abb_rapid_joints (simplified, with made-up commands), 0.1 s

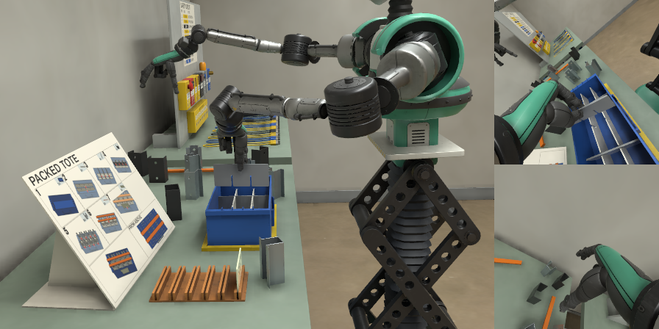R joints 90 39 -72 52 64 -56 19, 727 -349 331, 20 -2 -98, 97 -9 21, 96, tips 15 -12 123, 23 106 124, 6 106 125, -10 40 66, -21 39 59. L joints 68 56 -74 103 112 -59 -55, 429 107 172, -1 -13 -99, -1 99 -13, 0, tips 15 -41 124, 25 -51 126, 6 -53 125, -11 -42 56, -22 -42 51. Torso joints 357. Base. Camera 329 1396 507, 6 -97 -25, -100 -5 -4
T_ROB_R: MoveAbsJ [90.4,39.4,-72.2,52.1,63.6,-55.9,19.3], v10, fine, tool0;
T_ROB_R: g_MoveTo 96.0;
T_ROB_R: Set_thumb [15.2,-12.3,123.0];
T_ROB_R: Set_index [23.2,105.6,124.3];
T_ROB_R: Set_middle [5.9,106.4,125.3];
T_ROB_R: Set_ring [-9.6,40.4,66.3];
T_ROB_R: Set_little [-21.3,38.6,59.5];
T_ROB_L: MoveAbsJ [68.3,56.2,-74.4,102.9,112.0,-59.3,-54.7], v10, fine, tool0;
T_ROB_L: g_MoveTo 0.0;
T_ROB_L: Set_thumb [14.8,-40.7,124.0];
T_ROB_L: Set_index [24.5,-51.1,125.9];
T_ROB_L: Set_middle [5.6,-53.1,124.7];
T_ROB_L: Set_ring [-10.5,-42.4,55.7];
T_ROB_L: Set_little [-22.2,-42.0,50.6];
Set_torso [357.4];
Set_base [0.0,0.0,0.0];

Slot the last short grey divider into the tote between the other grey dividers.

T_ROB_R: Set_thumb [14.9,-12.0,123.1];
T_ROB_R: Set_index [22.6,105.7,124.2];
T_ROB_R: Set_middle [5.5,106.4,125.3];
T_ROB_R: Set_ring [-9.6,40.6,66.3];
T_ROB_R: Set_little [-21.1,38.4,60.0];
T_ROB_L: MoveAbsJ [68.7,57.6,-75.5,106.3,107.0,-55.9,-50.1], v150, fine, tool0;
T_ROB_L: Set_thumb [21.2,-78.6,101.6];
T_ROB_L: Set_index [16.9,-28.9,114.1];
T_ROB_L: Set_middle [4.8,-35.7,114.2];
T_ROB_L: Set_ring [-10.7,-42.6,55.6];
T_ROB_L: Set_little [-21.8,-42.0,50.4];
Set_base [-0.1,0.1,0.0];
